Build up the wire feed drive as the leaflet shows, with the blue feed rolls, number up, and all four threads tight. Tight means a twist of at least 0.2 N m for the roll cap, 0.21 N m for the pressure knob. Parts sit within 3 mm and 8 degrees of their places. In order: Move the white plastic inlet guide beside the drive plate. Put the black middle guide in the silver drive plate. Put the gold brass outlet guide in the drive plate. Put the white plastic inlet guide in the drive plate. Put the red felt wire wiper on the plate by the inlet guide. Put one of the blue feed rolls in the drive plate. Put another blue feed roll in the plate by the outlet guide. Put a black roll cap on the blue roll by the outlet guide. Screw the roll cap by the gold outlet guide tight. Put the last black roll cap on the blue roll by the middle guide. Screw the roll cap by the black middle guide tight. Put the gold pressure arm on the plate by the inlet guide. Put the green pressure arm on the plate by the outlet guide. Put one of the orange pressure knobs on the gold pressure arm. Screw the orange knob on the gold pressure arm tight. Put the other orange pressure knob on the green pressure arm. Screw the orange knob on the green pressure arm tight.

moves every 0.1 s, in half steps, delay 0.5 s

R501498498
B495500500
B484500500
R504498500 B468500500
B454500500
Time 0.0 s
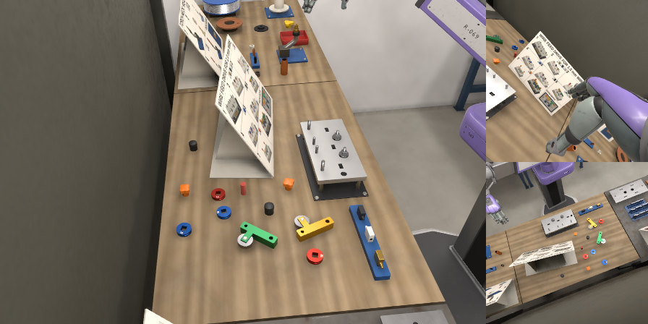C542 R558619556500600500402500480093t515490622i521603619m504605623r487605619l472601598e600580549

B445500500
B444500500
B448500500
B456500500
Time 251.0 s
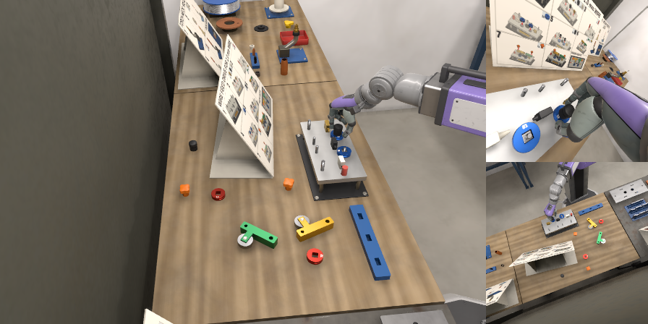C542 R564684488499600499440500580017t515523622i515574623m506536587r491531579l482532570e603631452

hold
R501498503
R501498505501500498500i500497500
R502498508
R501498510
R501498510
R502498508501500498500i500500499
Ri500502500
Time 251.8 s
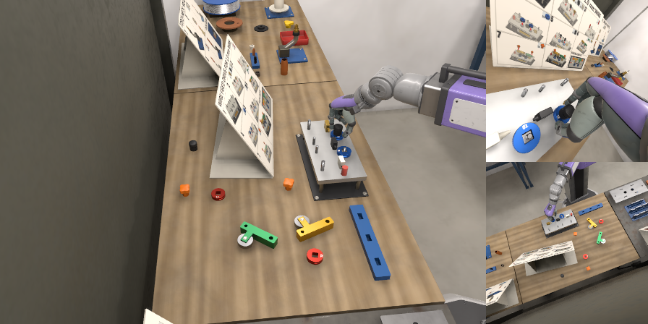C542 R563684488499600499440500580017t515522622i515573623m506536587r491531579l482532570e602631452

hold
R500498500
hold
hold
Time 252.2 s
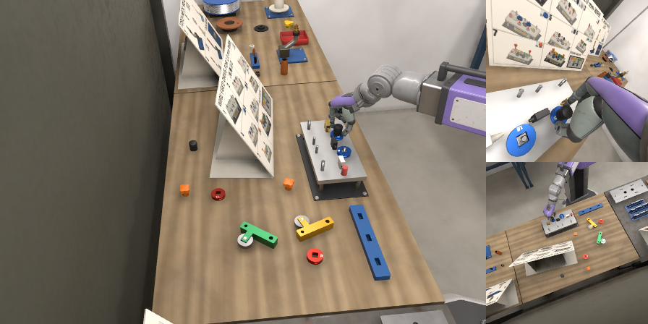C542 R564683490500600500440500580016t515522622i515571623m506536587r491531579l482532570e602631454

hold
hold
hold
R502498501
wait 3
R501498498t500504500i500494500
Rt500505500i500493500
Rt500505500i500493499
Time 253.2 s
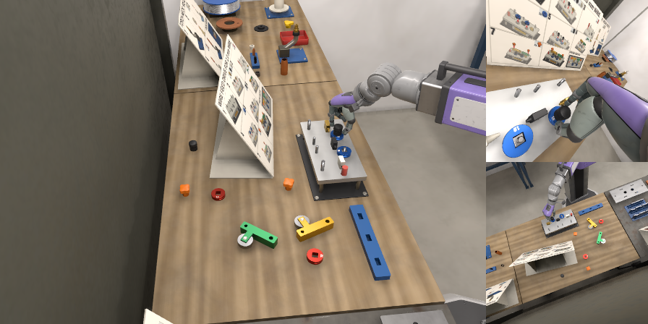C542 R564683491500600500440500580017t515522622i515573623m506536587r491531579l482532570e602631454

Rt500504500i501494499
Rt500504500i501500500
Rt500504500i500503500
Rt500506498i500496499m500500499r500500499
R500498500t502519492i502480495m500499496r500499496l501500497
Rt504531485i505467489m500498496l501499496
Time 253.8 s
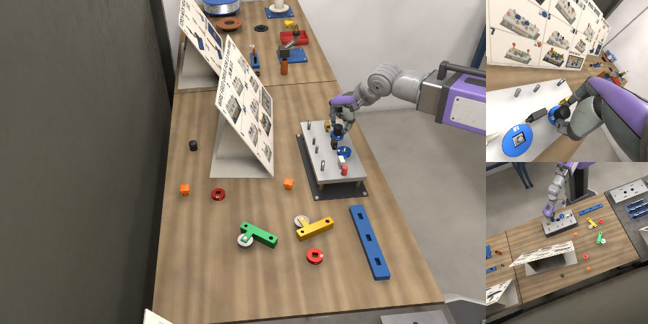C542 R564683491500600500440500580010t515527622i515567623m506536587r491531579l482532570e602630454

Rt505533483i507465487m500498496r500499496l502499496
Rt505534483m500498496r500499496l502499496
Ri506466486m500498496r500499496l501500496
Rm500499496r500499496l501499496
Rm500499496r500499496l501499496
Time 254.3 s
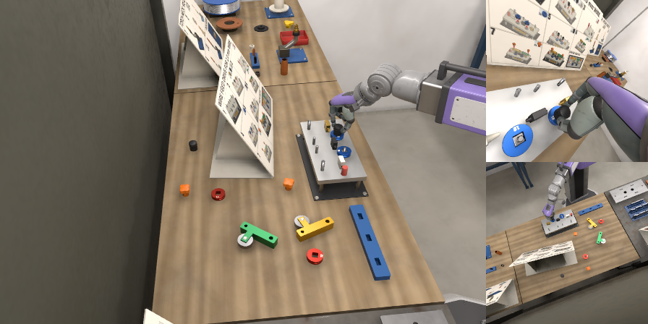C542 R564683491501600500440500580005t515531621i516565622m506535584r491531576l482532568e602630454

Rm500499496r500499496l501500496
Rm500499496r500499496
Rm500499496r500499496
R500498500500502500500m500499496r500500496l500500499
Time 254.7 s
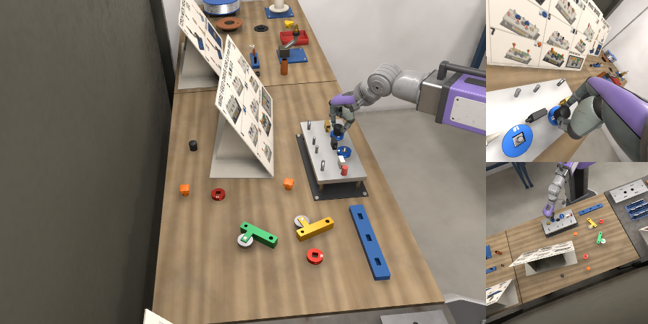C542 R564683491500600500440500580003t515531622i515565622m506533579r492530572l483531562e602630454

R502498501500504500500
R502498501500508500500m500500497r500500497
R502498501500510500500
R500498500500510500500
R501498498500510500500
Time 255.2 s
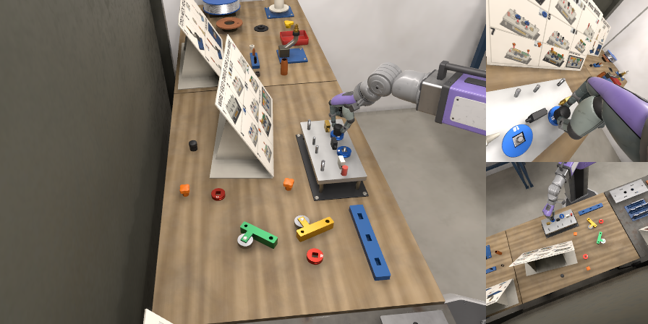C542 R564683491500600500440500580003t515531622i515565622m507532574r492528567l484531558e602630454

R503498499500512500500
R502498501500512500500
R502498501500510500500
R503498499500510500500
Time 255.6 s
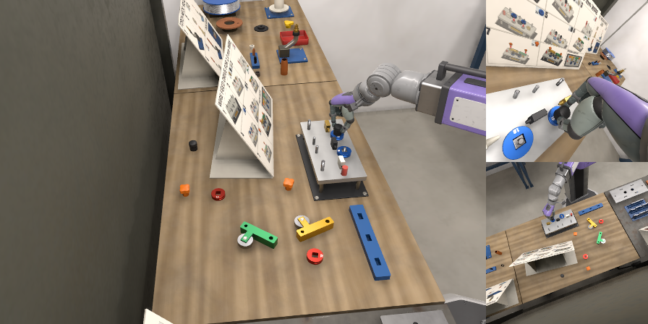C542 R564683491500600500444500583003t514531622i516565622m507532571r492528566l484530557e601630453

R503498499500512500500t509534482r500501497
R502498501501512498500
R502496501500512500500
R502496501500510500500
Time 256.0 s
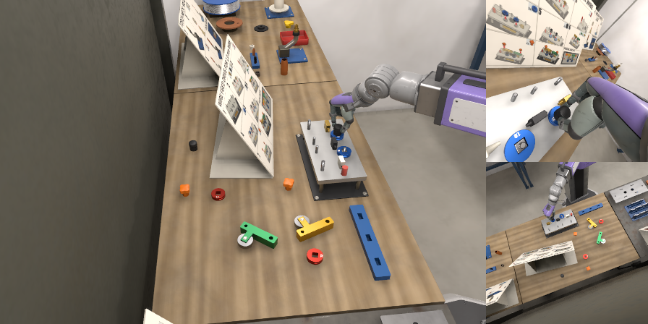C542 R564683491500600500450500586003t512531622i516565622m507532571r492528566l484530557e600630452

R502498501500510500500
R500498500501508498500
R500498500500506500500t511535482i505467487
R500498500500504500500
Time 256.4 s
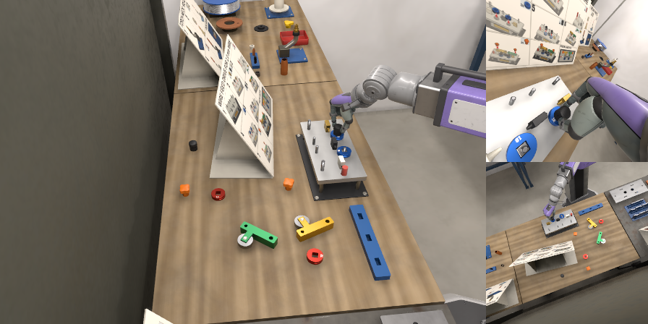C542 R564683491500600500456500590003t512531621i516565623m507532571r492529565l483531557e598630451

R502498501500504500500
R500498500500504500500
R500498500500506500500
R500498500500508500500t513535481
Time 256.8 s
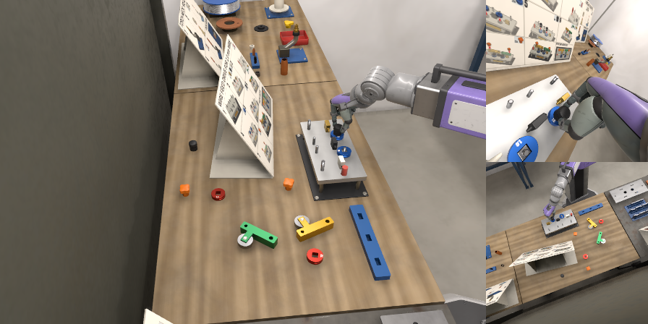C542 R564683491500600500461500592003t511531621i516565622m507532571r492529564l483531557e597631451

R500498500500510500500
R500498500500510500500
R500498500500510500500
hold
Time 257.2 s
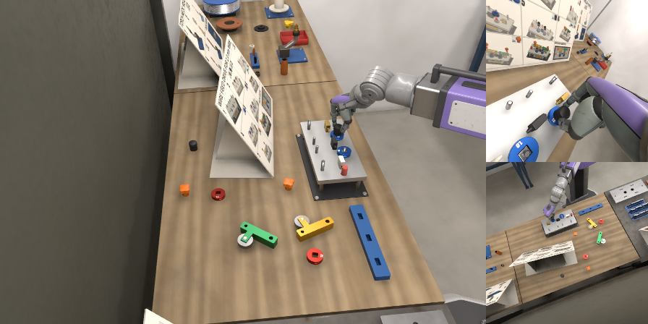C542 R564683491500600500463500593003t511530621i517565623m507532571r492529564l483531557e597631451

Rt515534482
hold
hold
hold
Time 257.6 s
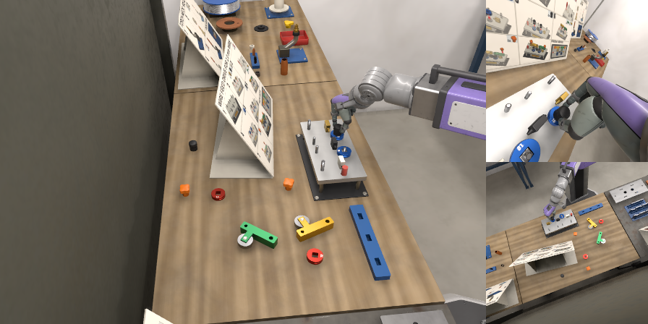C542 R564683491500600500469500595002t511531621i518564623m507532570r492529564l483531557e596631450

Rt516535481
hold
hold
hold
Rt517535481i504468487
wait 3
Rt518536480i506469488
Rt512523491i503481495r500500499
Rt502504499i501497499r500500499l500501500
R498498499t499500500i501500500r499500500l500500499
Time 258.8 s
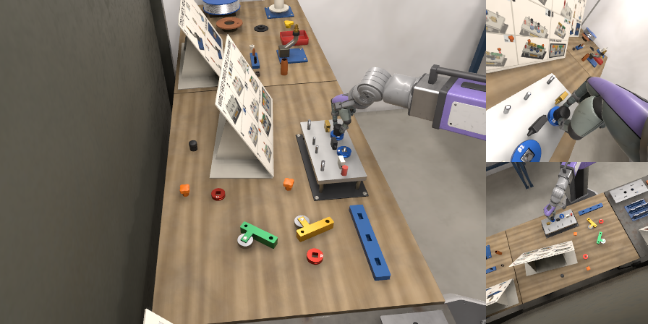C542 R564683491500600500470500595003t513530622i515564622m507532570r492529564l483531557e596631450

Rt500499500i499500500r499500500l500499500
Ri499500500r501500500l500500501
Rt502500500i500501500r501500500
Rt501497499i500504500
Rt503491499i500509500m500500505r499500503l500499504
Rt503488500i499512500m500502511l500500504
Rt502492501m500502510r499501509l500501509
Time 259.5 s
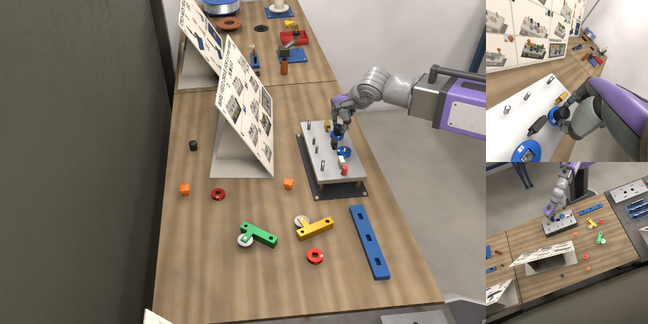C542 R564683491500600500470500596006t511528622i516567623m507532570r492529565l483530556e595630450

Rt501497501i499504500m500501504l500501506
Rt501500500i500499500m500501503l500500506
Rm500501503r500501503l500500504
Rr500501503
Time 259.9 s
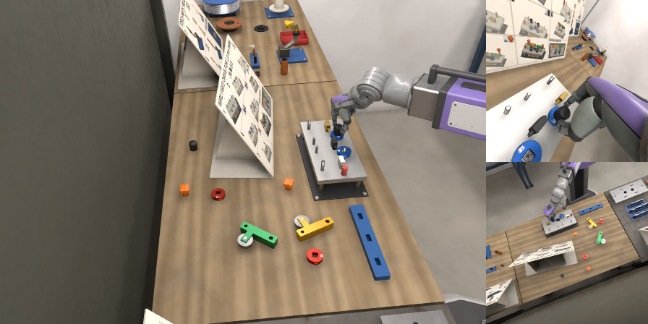C542 R564683491500600500471500596015t513522621i516573623m507532573r492529567l483530559e595630450

Rm500501503l500501502
Rm499501503r499501501l500501502
hold
Rm500501502l500501502
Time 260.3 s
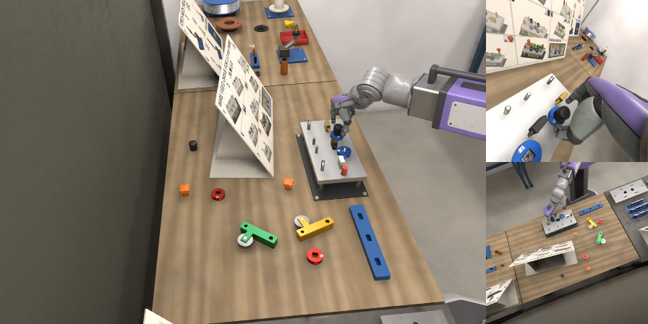C542 R564683491500600500471500596024t515517622i515578623m507534583r492530576l482531568e595630450

R501490498m500501501
R499478497m500501501
R499460497
R496446495
R484450479502494497500
R465462461503486495500
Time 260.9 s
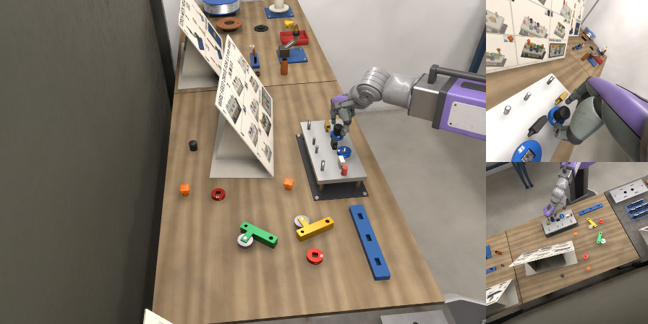C542 R564682491500600500471500596024t515517622i515578623m506536586r491531578l482532570e595630450

R452478444504480493500
R445486437504476493500
R444492434503476490500
R442492433503476490500
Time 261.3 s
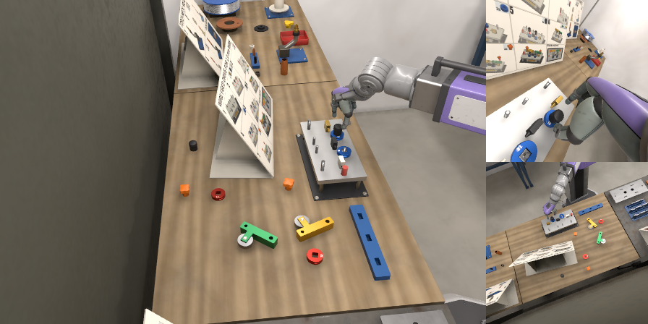C542 R563674489501600501470500595025t515517622i515578623m506536587r491532578l482532570e594623448

R443490431505476491500
R442488429504474493500
R442490429504474493500
R440494432505476491500
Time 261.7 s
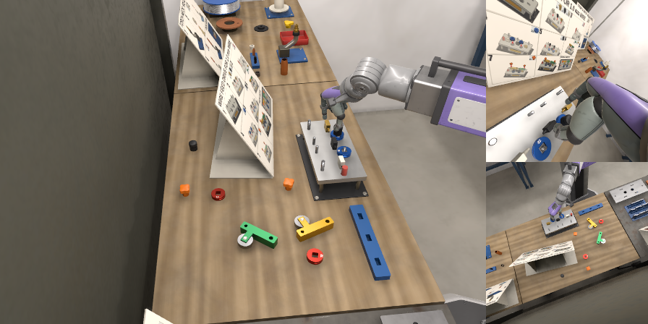C542 R552670478506600504456499590025t515517622i515578623m506536587r491532578l482532570e587620439

R437500434509476489500
R433506437514478488500
R433514437519480488500
R436520436522480487500
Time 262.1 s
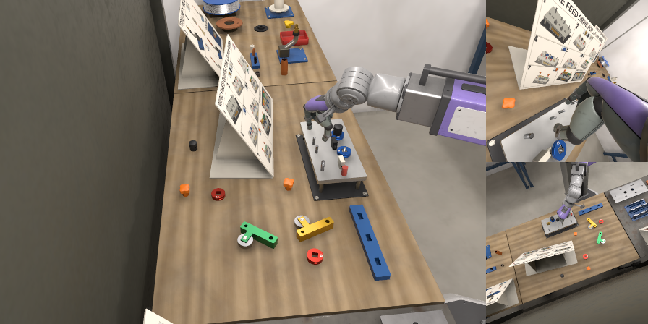C542 R541668464511599509441499581025t515517622i515578623m506536587r491532578l482532570e578619429

R437522437523480486500
R438518440525480485500
R438516440525480485500
R439518438525480485500
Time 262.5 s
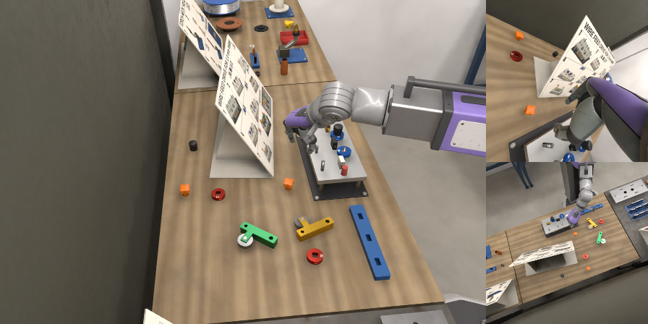C542 R528669451517596521429497571025t515517622i515578623m506536587r491532578l482532570e566621417

R436520436524480487500
R435522438524480487500
R434522440524480484500
R435520441524480484500
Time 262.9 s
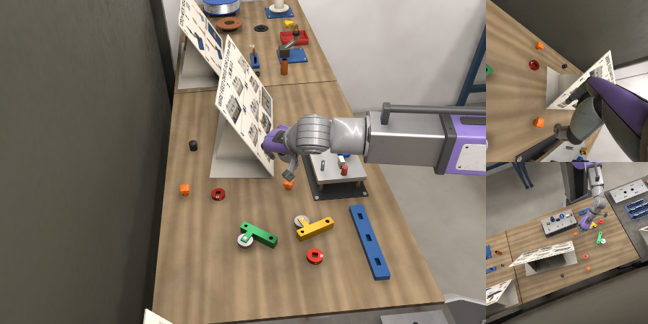C542 R516673439523589540420495559025t515517622i515578623m506536587r491532578l482532570e553627402

R435520441525480485500
R438518440524480487500
R444518446522482487500
R454516456518486490500
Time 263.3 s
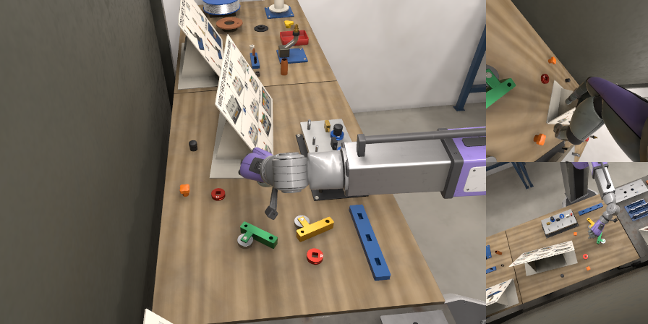C542 R502677427526578558412495547025t515517622i515578623m506536587r491532578l482532570e541635388

R466510471514490492500
R477506479509492493500
R488502488504494498500
hold
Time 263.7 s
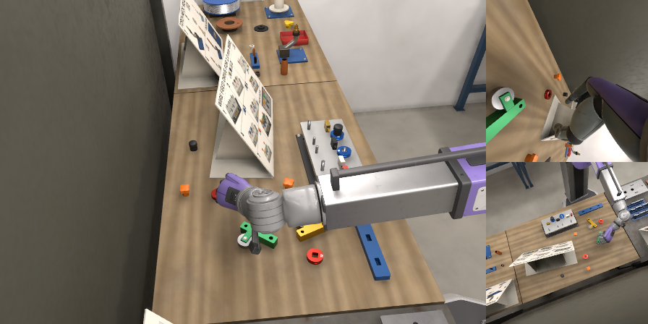C542 R490681416525564573406497534025t515517622i515578623m506536587r491532578l482532570e529643374

hold
hold
hold
hold
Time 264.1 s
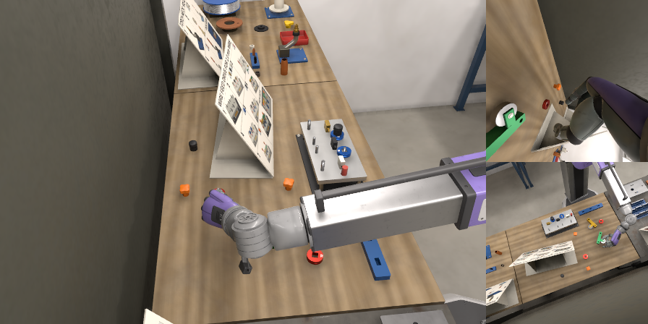C542 R484683411523557579404500528025t515517622i515578623m506536587r491532578l482532570e524646369

R502498504
hold
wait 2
B501498500
B503489500
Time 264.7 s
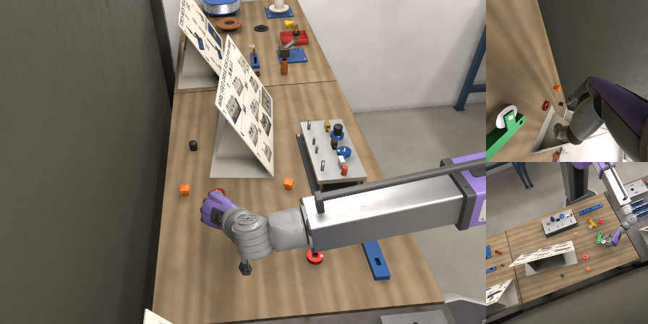C542 R484683411523557579404499528025t515517622i515578623m506536587r491532578l482532570e525647369

B506475500
R500500507 B510461500
B513451499
B514444499
B515441499
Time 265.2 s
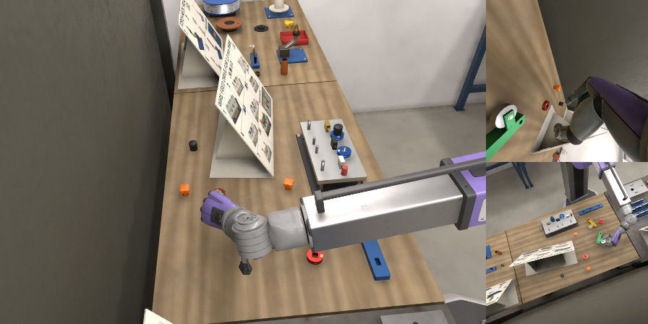C542 R484683412522557579404499528025t515517622i515578623m506536587r491532578l482532570e524647371

B515443499
B513449499
B510459500
B507472500
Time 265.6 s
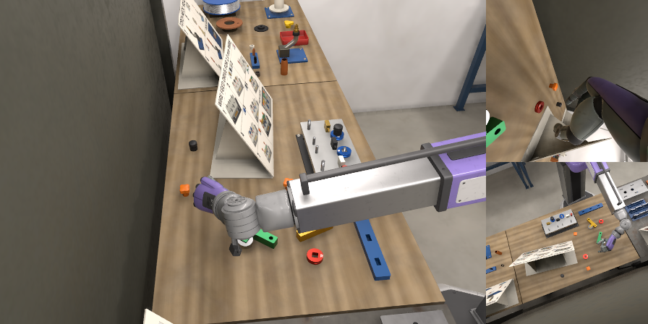C542 R476683428523557579404499528025t515517622i515578623m506536587r491532578l482532570e515647389

B504487500
hold
hold
hold
